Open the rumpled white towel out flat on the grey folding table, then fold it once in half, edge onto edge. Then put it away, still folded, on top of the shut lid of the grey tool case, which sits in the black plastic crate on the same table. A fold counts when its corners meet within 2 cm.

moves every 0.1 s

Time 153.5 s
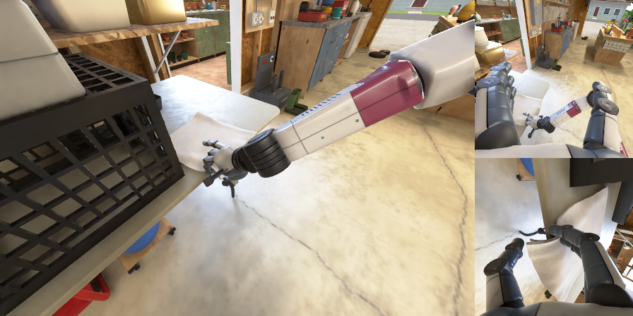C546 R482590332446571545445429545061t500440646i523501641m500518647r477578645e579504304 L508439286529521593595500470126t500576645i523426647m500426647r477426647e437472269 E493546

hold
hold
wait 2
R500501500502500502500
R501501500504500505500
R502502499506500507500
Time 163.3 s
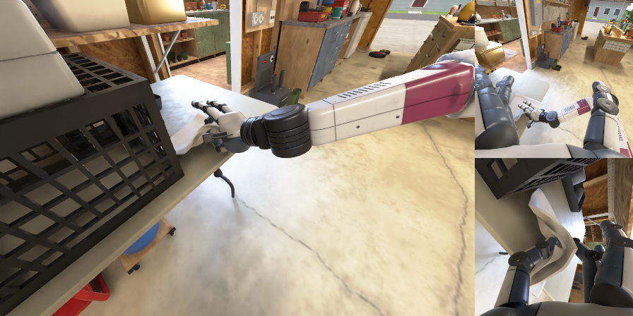C546 R480561340430546555484415551001t500497641i523579644m500515647r477578645e595507300 L508438286529521593595500470126t500576645i523397629m500426647r477397629e437471269 E493546

R493464510482504497500e483452487
R493465509483504497500e485465490
R493469508485503498500e488479494
R494474506487503498500e492491499
R496480505490502499500e494500503
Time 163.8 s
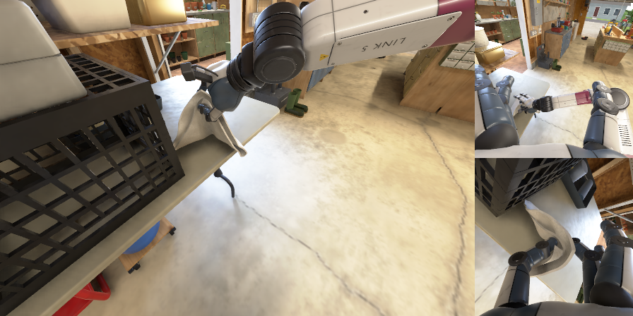C546 R476544345436563544484434573001t500497641i523579644m500515647r477578645e588493296 L508439286529521593595500470126t500576645i523397629m500426647r477397629e437472270 E493546

R497487503492501499500e496504504
R498493502
hold
hold
hold
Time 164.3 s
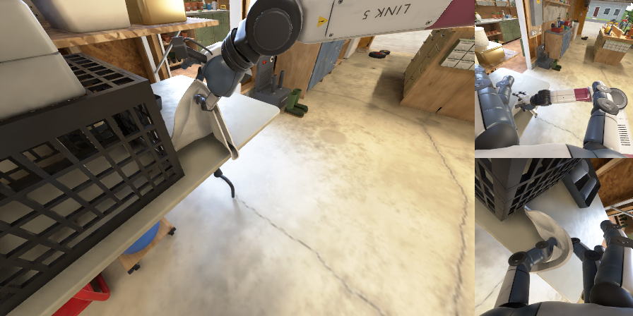C546 R475540345437567540484439578001t500497640i523579644m500515647r477578645e587493297 L508438286529521593595500470126t500576645i523397629m500426647r477397629e437472269 E493546

hold
hold
hold
hold
hold
hold
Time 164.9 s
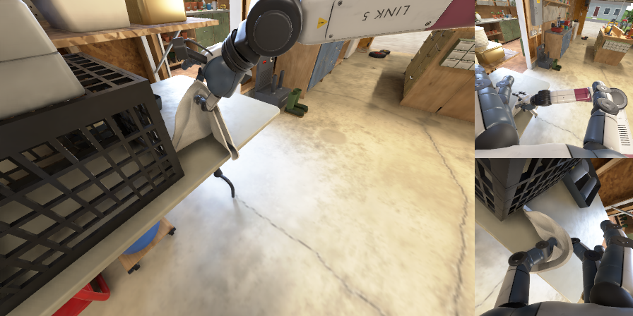C546 R475540345437567540484439578001t500497640i523579644m500515647r477578645e587493297 L508438286529521593595500470126t500576645i523397629m500426647r477397629e437472269 E493546

R500498500 L500499499
R500494499e500497498 L500495497e498495496
R500488499e500493496 L501490495501500500500e493487490
R501481498501500500500e499488493 L501484494e489480484
R501477497e498483490 L500480494501500500500e487476481
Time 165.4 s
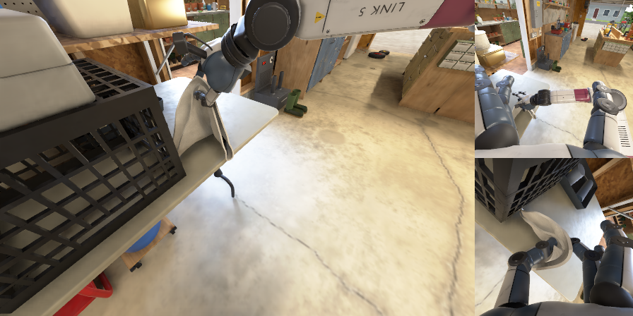C546 R475539349437566541484438577001t500497640i523579644m500515647r477578645e586495299 L508438287529519594595501470126t500576645i523397629m500426647r477397629e434471269 E493546

R500475498501500500500e497480489 L500476496e487474479
R500470499e497479488 L500472496501500500500e489472476
R500471499e497481489 L500473496e491474478
R500476499e496482489 L500477498e492477481
R500479499501500500500e496483489 L500479500e492478483
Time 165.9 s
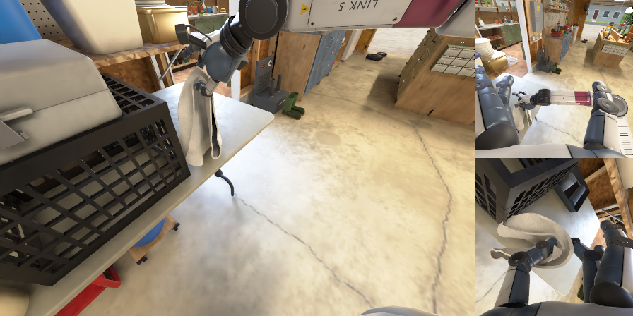C546 R473537358437566541484438577001t500497640i523579644m500515647r477578645e583496303 L507437295529518594595501470126t500576645i523397629m500426647r477397629e428469267 E493546

R501478499e496483489 L500478499e492478482
R501479500e495483489 L500479498e493479483
R500480500e494484490 L500480500e493479483
R499481500e494485490 L499481502500500500500e493479483
R500479500e494485490 L500479500e494478483
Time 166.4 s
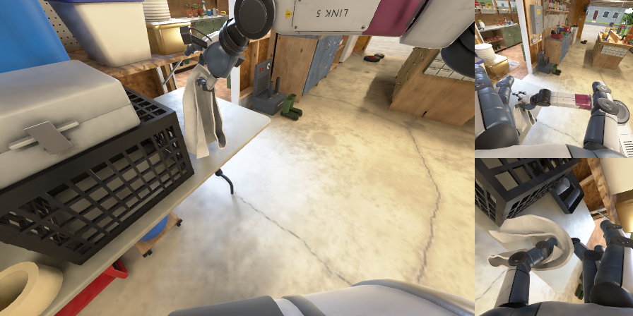C546 R472539371437566541484437576001t500497640i523579644m500515647r477578645e579502310 L505439308529518594595501470126t500576645i523397629m500426647r477397629e423472270 E493546

R501478500e494484489 L500478500e495477482
R500479500e493484489 L500478501e495477482
R500480501499501500500e493485490 L499479502e496478483
R500482501e493487491 L499481503e496479485
R500482501e493487492 L499481503499500500500e496479486
